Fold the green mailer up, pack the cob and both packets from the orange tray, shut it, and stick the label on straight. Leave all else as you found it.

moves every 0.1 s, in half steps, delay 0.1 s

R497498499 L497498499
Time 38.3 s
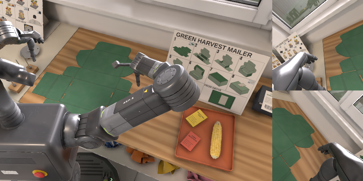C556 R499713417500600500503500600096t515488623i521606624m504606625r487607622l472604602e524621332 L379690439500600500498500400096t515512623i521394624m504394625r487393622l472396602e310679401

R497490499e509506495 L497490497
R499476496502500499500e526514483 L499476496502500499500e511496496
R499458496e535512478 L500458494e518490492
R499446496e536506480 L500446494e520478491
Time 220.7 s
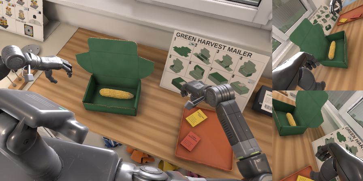C556 R554706374498600505457495590046t515516624i521577626m504577625r488578622l473580609e584669276 L414696401508600505413509452050t515486624i521420626m504421625r487420621l472418610e330669342

R542578482496484497500
R513592495497494499500
R498564501
R496522502
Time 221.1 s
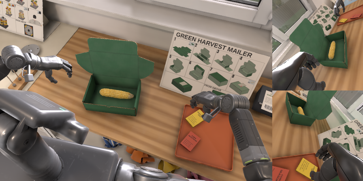C556 R565719369498600502446497584046t515516624i521577626m504577625r488578622l473580609e583671273 L414696401508600505413509452050t515486624i521420626m504421625r487420621l472418610e330669342

hold
hold
hold
hold
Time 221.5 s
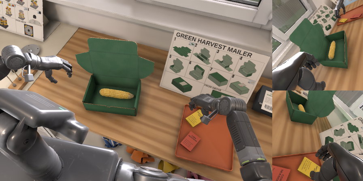C556 R564724369498600502446498584046t515516624i521577626m504577625r488578622l473580609e583672273 L414696401508600505413509452050t515486624i521420626m504421625r487420621l472418610e330669342

hold
R499498503
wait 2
R499498498
hold
R502514499t500495500i500505500m500505500r500505500l500504500
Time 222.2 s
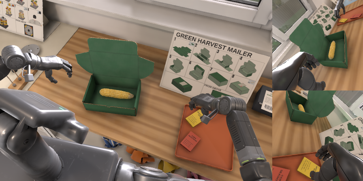C556 R564724370498600502446498584046t515516624i521577626m504577625r488578622l473580609e583673273 L414696401508600505413509452050t515486624i521420626m504421625r487420621l472418610e330669342

R504542500t500489500i500511500m500511500r500510500l500511500
R502558499t500488500i500512500m500512500r500512500l500511499
R499554498
R499542498l500502499
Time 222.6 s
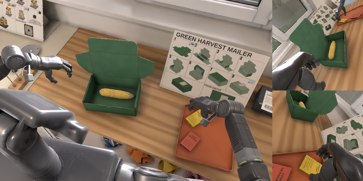C556 R565731370498600502446498584065t515507625i521587626m504587626r488588622l472591609e581676274 L414696401508600505413509452050t515486624i521420626m504421625r487420621l472418610e330669342

R500534500
R500522500
hold
hold
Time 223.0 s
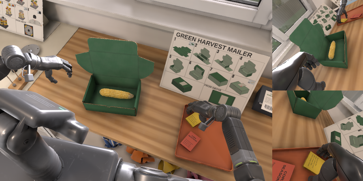C556 R565739370498600502446498584071t515504625i521590626m504590625r488591622l473589609e580679274 L414696401508600505413509452050t515486624i521420626m504421625r487420621l472418610e330669342

hold
Rt500505500i500496500m500495500r500496500l499497500
Rl499497500
Ri500496500m500495500r500496500l499498500
Rt500504500i500496500m500495500r500495500l499501499
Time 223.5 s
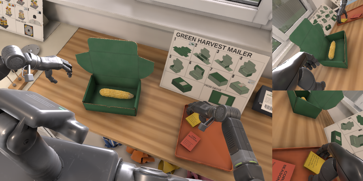C556 R565739370498600502446498584065t515507625i521587626m504586625r488588622l473584610e580679274 L414696401508600505413509452050t515486624i521420626m504421625r487420621l472418610e330669342

Rt500504500i500496500m500495500l499503498
Rt500504500i500496500m500495500r500495500
Rt500504500i500495500m500495500r500495500l499508498
Rt500504500i500495500m500495500r500495500
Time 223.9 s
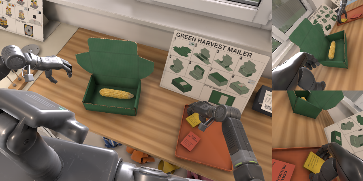C556 R565739370498600502446498584055t515511625i521582626m504581626r488583622l473582611e580679274 L414696401508600505413509452050t515486624i521420626m504421625r487420621l472418610e330669342

Rt500499500i500495500m500500499r500495500
Rt500501500i500499500m500499500r500494500
Rt500509499i500497499m500498499
Rt501519498i500494499m500495499r500498499
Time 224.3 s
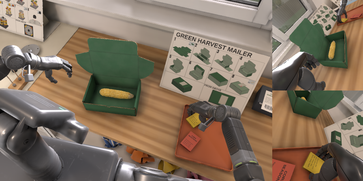C556 R565739370498600502446498584053t515510625i521578626m504579625r488577622l472590609e580679274 L414696401508600505413509452050t515486624i521420626m504421625r487420621l472418610e330669342

Rt501522497i500490499m500494499r500496499
Ri500490499
Rt500520497i500488499m500493499r500496499
Ri500488498
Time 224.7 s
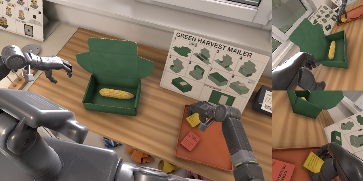C556 R565739370498600502446498584049t516513624i521578625m504578625r487577622l472590609e580679274 L414696401508600505413509452050t515486624i521420626m504421625r487420621l472418610e330669342

Rt499521497
hold
hold
R499474498
R499448498
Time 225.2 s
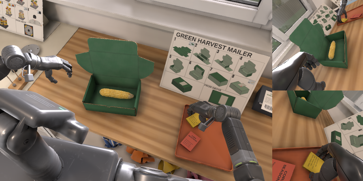C556 R565739370498600502446498584049t516513625i521577625m504577625r487576621l472590609e580679274 L414696401508600505413509452050t515486624i521420626m504421625r487420621l472418610e330669342

R502418499
R499400498500502500500
R490390503503504501500
R473396505503510501500
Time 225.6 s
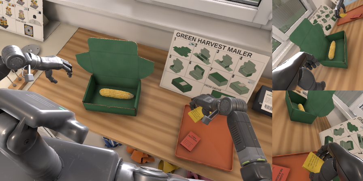C556 R565721369499600502447497585049t516513625i521577625m504577625r487576621l472590609e583673273 L414696401508600505413509452050t515486624i521420626m504421625r487420621l472418610e330669342

R442416511506520503500
R415442514509530504500
R394462514510536506500
R389470512512536505500
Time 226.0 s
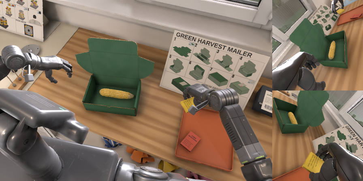C556 R554707372498600506458493591049t516513625i521577625m504577625r487576621l472590609e584668273 L414696401508600505413509452050t515486624i521420626m504421625r487420621l472418610e330669342

R391478513511534503500
R392484515509532504500
R389488517509530504500
R388492519509526504500
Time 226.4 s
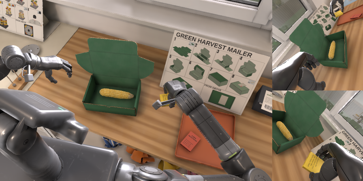C556 R528702376498599515485484598049t516513625i521577625m504577625r487576621l472590609e580678283 L414696401508600505413509452050t515486624i521420626m504421625r487420621l472418610e330669342

R388496524508522502500
R389500526507518501500
R392504527507516501500
R393506528507516501500
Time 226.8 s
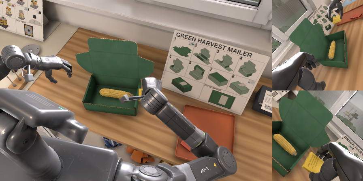C556 R508702381499598521499479598049t516513625i521577625m504577625r487576621l472590609e565694305 L414696402508600505413509452050t515486624i521420626m504421625r487420621l472418610e330669342

R394510530504516500500e400530584
R394516527504514500500e398520573
R394522527504512498500e400518559
R401526526504508498500e404514545
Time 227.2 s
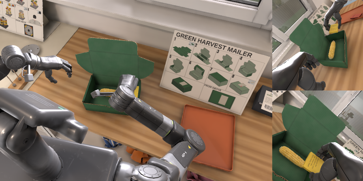C556 R482705389502597525511475596049t516513625i521577625m504577625r487576621l472590609e544701323 L413696402508600505413509452050t515486624i521420626m504421625r487420621l472418610e330669342

R407528525502506499500e413510533
R418528521e426508524
R452516512503502501500e457504512
R486506503
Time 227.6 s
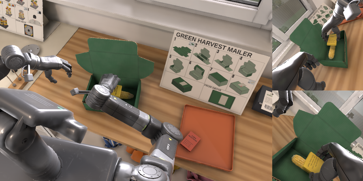C556 R463711395504597525515475596049t516513625i521577625m504577625r487576621l472590609e526704331 L413696402508600505413509452050t515486624i521420626m504421625r487420621l472418610e330669342

hold
hold
hold
hold
